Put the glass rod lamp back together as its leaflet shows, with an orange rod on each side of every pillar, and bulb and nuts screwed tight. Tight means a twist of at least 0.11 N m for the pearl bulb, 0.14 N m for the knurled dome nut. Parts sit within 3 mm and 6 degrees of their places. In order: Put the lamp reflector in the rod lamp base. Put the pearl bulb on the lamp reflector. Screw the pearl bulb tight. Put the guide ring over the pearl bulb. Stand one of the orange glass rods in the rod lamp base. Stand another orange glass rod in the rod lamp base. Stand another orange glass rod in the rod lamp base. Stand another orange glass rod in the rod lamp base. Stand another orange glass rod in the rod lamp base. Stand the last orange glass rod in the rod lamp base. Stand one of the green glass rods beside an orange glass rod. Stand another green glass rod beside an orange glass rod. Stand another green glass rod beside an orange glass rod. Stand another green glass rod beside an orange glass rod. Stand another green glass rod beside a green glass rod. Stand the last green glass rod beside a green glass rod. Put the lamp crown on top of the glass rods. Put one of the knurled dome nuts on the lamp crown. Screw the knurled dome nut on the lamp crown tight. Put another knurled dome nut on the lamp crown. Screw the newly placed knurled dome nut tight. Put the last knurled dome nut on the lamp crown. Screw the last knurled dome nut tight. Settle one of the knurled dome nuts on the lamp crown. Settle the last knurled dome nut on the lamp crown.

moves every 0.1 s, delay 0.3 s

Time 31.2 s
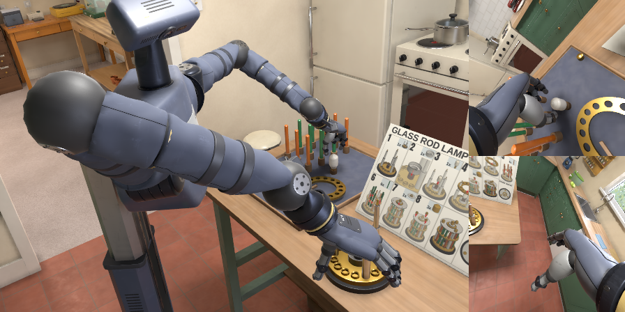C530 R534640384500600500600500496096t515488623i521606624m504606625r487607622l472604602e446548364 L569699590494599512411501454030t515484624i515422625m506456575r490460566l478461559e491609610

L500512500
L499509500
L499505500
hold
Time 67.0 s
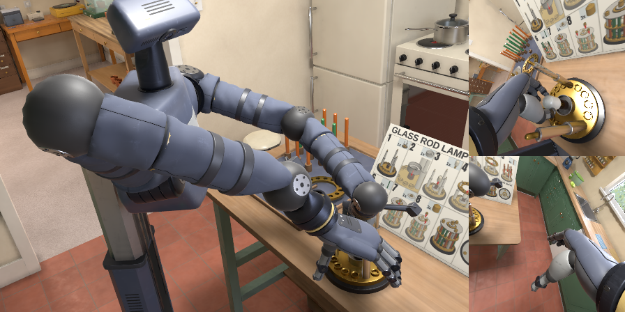C530 R534640384500600500600500496096t515488623i521606624m504606625r487607622l472604602e445549364 L561697471485599503477500403015t515475625i515434625m507456571r490460563l479461557e529633515

Lm500500497r500499497l500500498
hold
L500500501500501500500m500500497r500499497l500499498
L500500501500503500500
L500500501500506500500m500500497r500499498
L500499500500509500500m500499498l500499499
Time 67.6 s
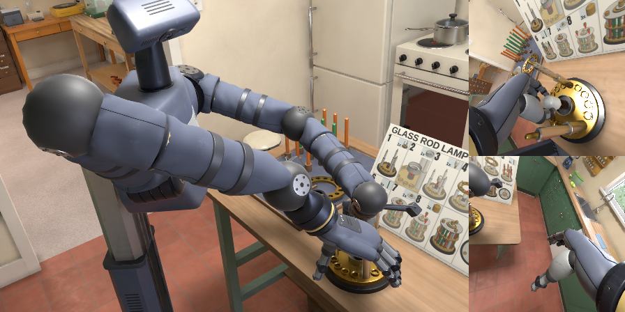C530 R534640384500600500600500496096t515488623i521606624m504606625r487607622l472604602e445549364 L561697471485599503477500403015t515475625i515434625m507456566r490460559l479461554e529633515

L500499500500511500500
L500499500500513500500
L500499499500515500500r499499499l500499499
L500500499500516500500
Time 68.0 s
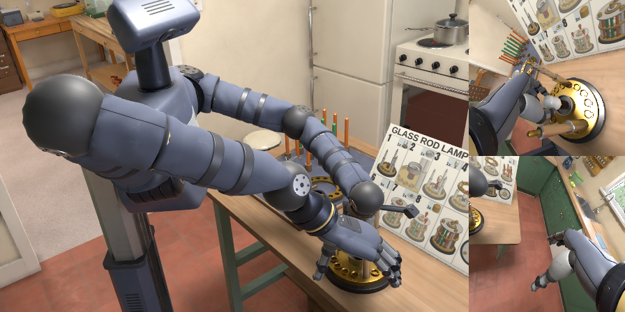C530 R534640384500600500600500496096t515488623i521606624m504606625r487607622l472604602e445549364 L561697471486599505467500406015t515475625i515434625m507455563r490459557l479460552e530632517

L500500500499517500500
L499500500499517500500
L499500500500516500500e502499510
L500500500500516500500
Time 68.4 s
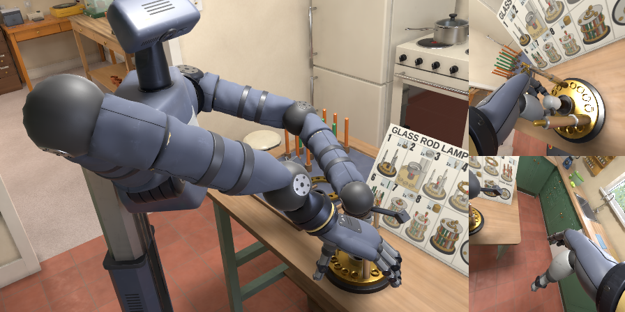C530 R534640384500600500600500496096t515488623i521606624m504606625r487607622l472604602e445549364 L561697471487599508449500414015t515474625i515434625m507455563r490458556l478459551e531631520

L499500500500516500500
L499500500500516500500e502498511
L499501500500516500500
L499501500500516500500
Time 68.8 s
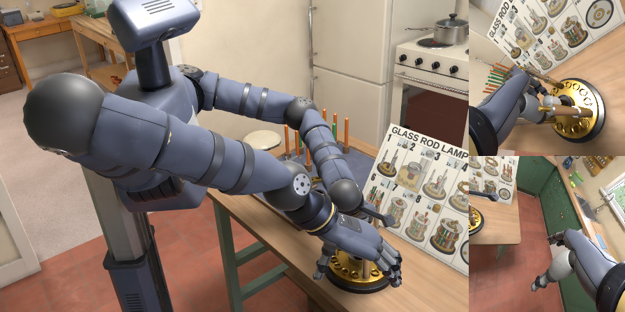C530 R534640384500600500600500496096t515488623i521606624m504606625r487607622l472604602e446549364 L561697471489599510429500429015t516474625i515434625m507455563r490458556l478459551e532629524

L499500500500516500500
L499500500500517500500
L499501500499517500500
L499501500499516500500
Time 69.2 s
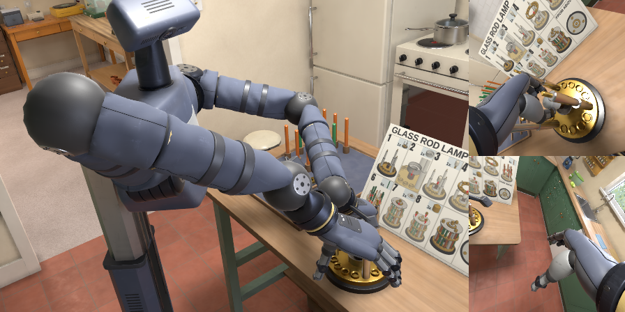C530 R534640384500600500600500496096t515488623i521606624m504606625r487607622l472604602e446548364 L561697471493599513413500451015t516474624i515434625m507455563r490458556l478459551e534627530

L499500500500516500500
L499500499500516500500t499488497r500499500
L499500499500516500500
L499500500500516500500
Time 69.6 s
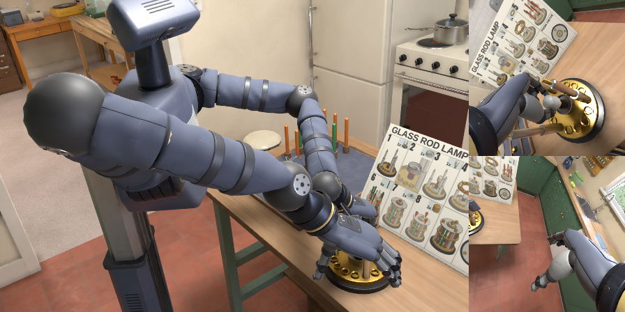C530 R534640384500600500600500496096t515488623i521606624m504606625r487607622l472604602e446548364 L561697471496599514403500474015t516474624i515433625m507455563r490458556l478459551e535624535

L499500500500516500500
L499500500500516500500
L499500500500517500500
L499500500500517501500
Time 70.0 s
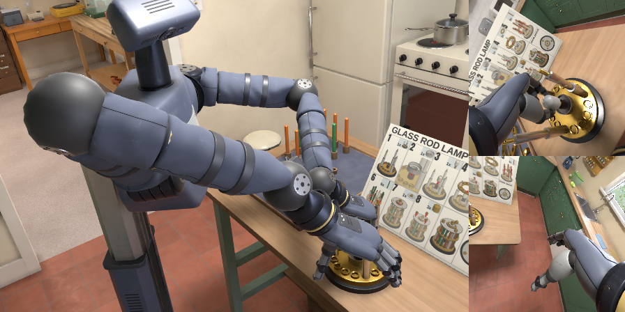C530 R534640384500600500600500496096t515488623i521606624m504606625r487607622l472604602e446548364 L561697471500599515400500495015t515474624i515433626m507455563r490457556l478459551e535622539

L499500500499516501500
L498500500499516500500
L498500500500516500500e499498514
L498500500500516500500
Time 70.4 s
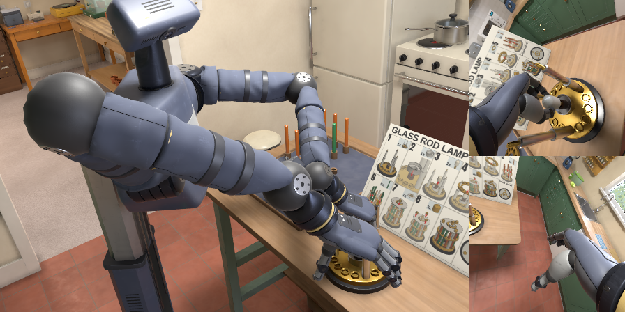C530 R534640384500600500600500496096t515488623i521606624m504606625r487607622l472604602e446548364 L561697471504599515403500523015t514474624i515433626m507455563r490457556l478459551e535618546

L498500500500516500500
L498500500500516500500
L499500500500516501500
L499500500500517501500e498499513
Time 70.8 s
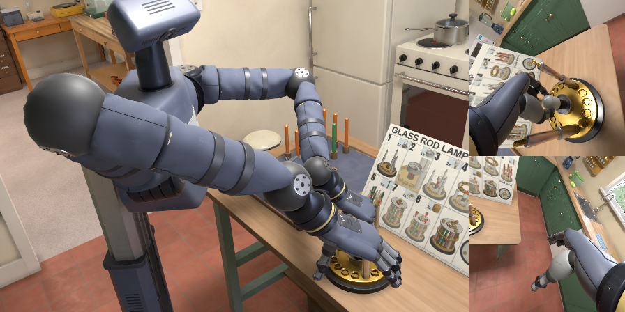C530 R534640384500600500600500496096t515488623i521606624m504606625r487607622l472604602e446549364 L561697471507599513411500546015t514473624i515433626m507455563r490457556l478459551e535617551

L499500500500517500500
L499500500499516500500
L499500500499516500500
L499500500500515500500
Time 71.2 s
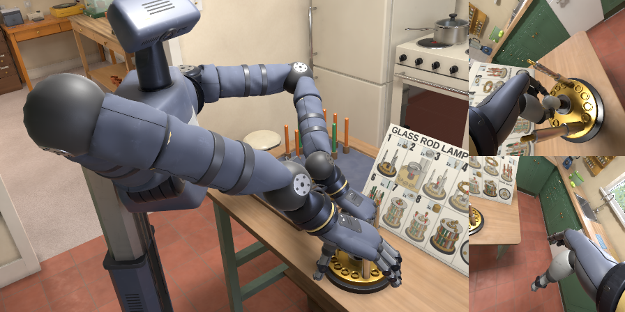C530 R534640384500600500600500496096t515488623i521606624m504606625r487607622l472604602e445549364 L561697471510599511426500567015t514473624i515433626m507455563r490457556l478459551e534615556

L499500500500513501500t502489498
L499500501500511501500
L499500501500509500500
L499500501500507500500
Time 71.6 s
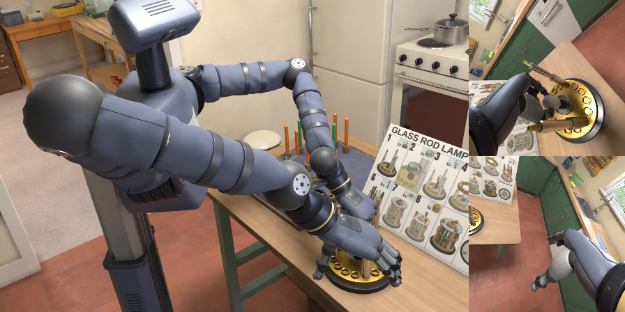C530 R534640384500600500600500496096t515488623i521606624m504606625r487607622l472604602e445549364 L561697471513599508443501582015t513473624i515433626m507455563r490457556l478459551e534611558

L499500501500504500500
hold
hold
hold
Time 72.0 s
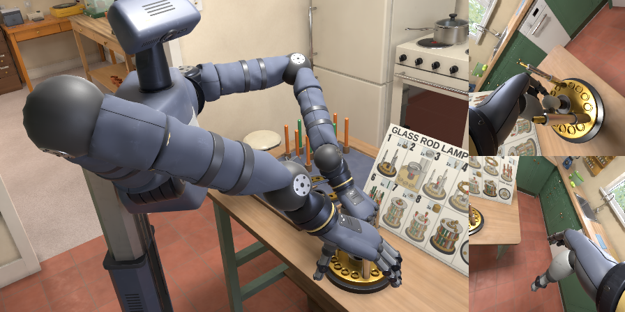C530 R534640384500600500600500496096t515488623i521606624m504606625r487607622l472604602e445549364 L561697471513599506454501589015t514473625i515433626m507455563r490457556l478459551e534609558

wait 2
Lt501495499i501507499
Lt500501500i500501500
Lt500502500i500499500
Lt500503500i500498500
Lt500504500i500497500
Lt500507500i500493500m500501503r500501502l500501501
Lt501506500m500501506r500502504l501503503
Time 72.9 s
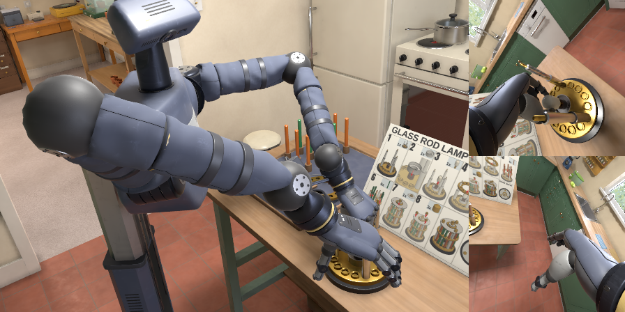C530 R534640384500600500600500496096t515488623i521606624m504606625r487607622l472604602e445549364 L560697471513599506454501589018t514475625i515430626m507455563r490457556l478459551e534609558

Lm499502507r500501503l500502505
Li500499500m499501507r500501506
Lm499500505l500500502
Lr500501505l500499503
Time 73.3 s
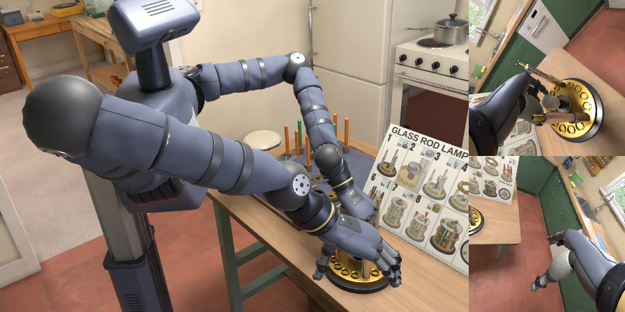C530 R534640384500600500600500496096t515488623i521606624m504606625r487607622l472604602e445549364 L560697471513599506454500589027t514482625i515424626m507456568r490459559l479461554e534609558

Lm500500502
Lr500500502
Lm500500501r500500501l501500501
hold
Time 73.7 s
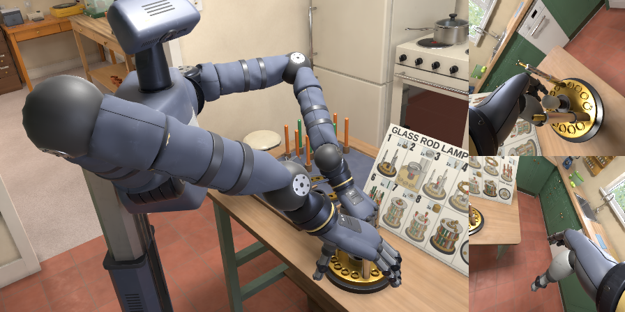C530 R534640384500600500600500496096t515488623i521606624m504606625r487607622l472604602e445549364 L560697471513599506454500589027t515482625i515424626m506457573r490460565l478460557e534609558

hold
L500500500500497500500l500501501
L500500500500494500500
L500500500500491500500
L500500499500487500500
L500500499500484500500
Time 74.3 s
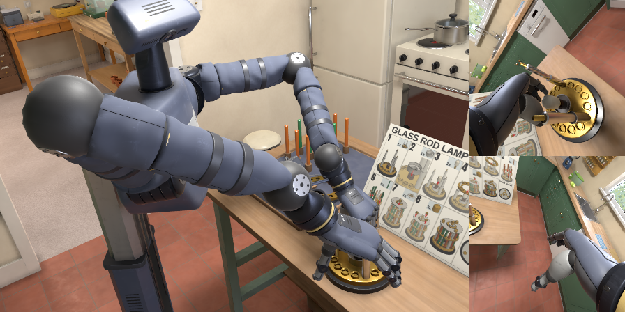C530 R534640384500600500600500496096t515488623i521606624m504606625r487607622l472604602e445549364 L560697471513599507451500587027t515482625i515424626m506457574r490460566l479461559e534610559

L500499499500483500500
L500500500500482500500
L500500500500481500500
L500500499500481500500
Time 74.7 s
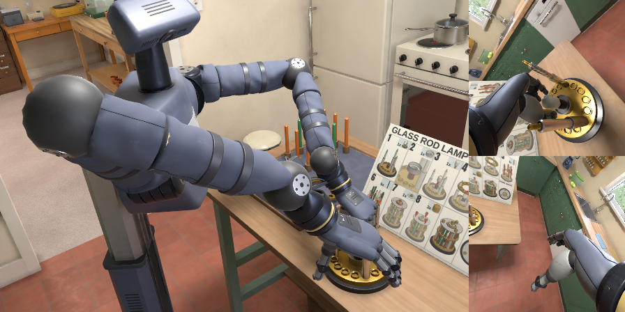C530 R534640384500600500600500496096t515488623i521606624m504606625r487607622l472604602e445549364 L560697471512599509437500578027t515482625i515424626m506457574r490460566l478461559e533614558

L500500499501481500500
L500500499501481500500
L501500499500482500500
L501500499500482500500
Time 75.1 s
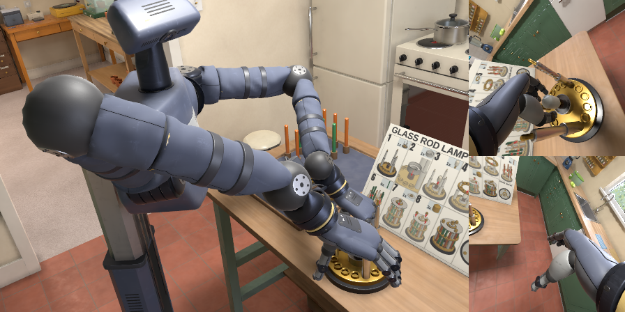C530 R534640384500600500600500496096t515488623i521606624m504606625r487607622l472604602e445549364 L560697471508599512416500554027t515482625i515424626m506457574r490460566l478461559e534619553

L501500500500481499500
L500500500500481499500
L500500500500481500500
L500500500501481501500
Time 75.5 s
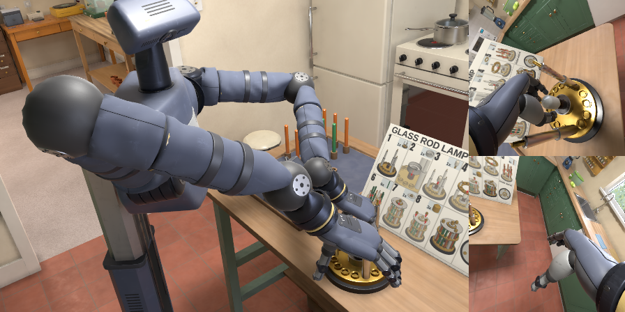C530 R534640384500600500600500496096t515488623i521606624m504606625r487607622l472604602e445549364 L561697471504599514405500532027t515482625i515424626m506457574r490460566l478461559e534621549

L500500500501482500500
L500500501500482500500
L500500501500481500500
L501500500500481500500
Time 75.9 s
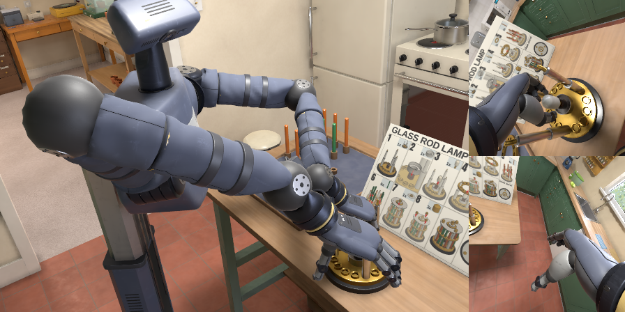C530 R534640384500600500600500496096t515488623i521606624m504606625r487607622l472604602e445549364 L560697471500599515400500500027t515482625i515424626m506457574r490460566l478461559e534625540

L501500500500481500500
L500500500501482500500
L500500500501482500500
L500500500500481500500
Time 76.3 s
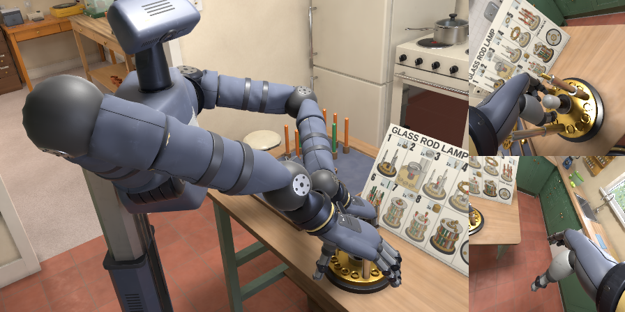C530 R534640384500600500600500496096t515488623i521606624m504606625r487607622l472604602e445549364 L561697471496599514404500471027t515482625i515424626m506457574r490460566l478461559e534628534

L500500501500481500500
L501499501500482500500
L501499500500482500500
L501500501500481500500
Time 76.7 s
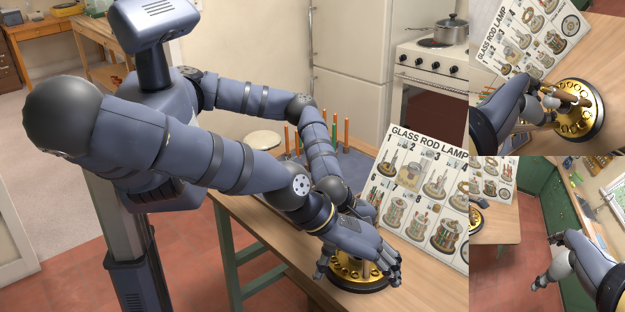C530 R534640384500600500600500496096t515488623i521606624m504606625r487607622l472604602e445549364 L560697471492599512416500445027t515482625i515424626m506457574r490460566l478461559e533631528

L500501501500481500500
L500500501500481500500e497499487
L500500500500481500500
L501500500500482500500
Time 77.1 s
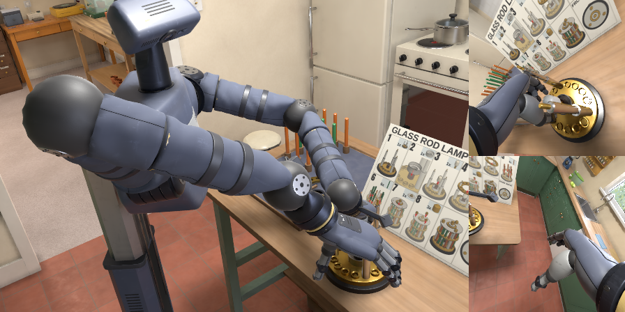C530 R534640384500600500600500496096t515488623i521606624m504606625r487607622l472604602e445549364 L561697471489599509435500424027t515482625i515424626m506457574r490460566l478461559e531633523

L500500501500483500500
L500500501500484500500
L499500501500486500500
L500500501500490500500
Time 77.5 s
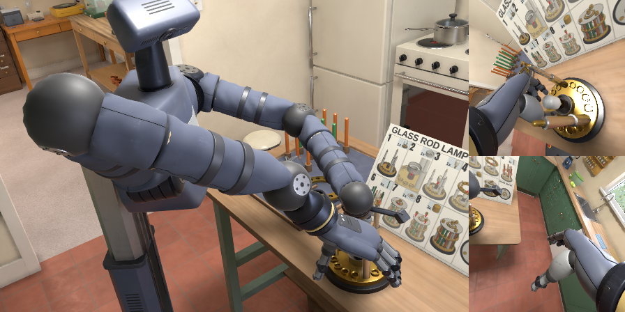C530 R534640384500600500600500496096t515488623i521606624m504606625r487607622l472604602e446549364 L561697471487599506459500409027t515482625i515424626m506457574r490460566l478461559e530633518

L500500500500494500500
L500500500500497500500
hold
hold
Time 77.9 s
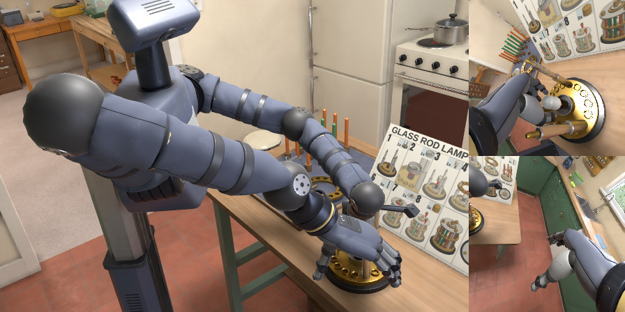C530 R534640384500600500600500496096t515488623i521606624m504606625r487607622l472604602e446549364 L561697471486599503476500403027t515482625i515424626m506457574r490460566l478461559e529634516

Lt500495500i500507500
hold
Lt500495500i500508500
Lt500495500i500508499
Lt500495500i500508500
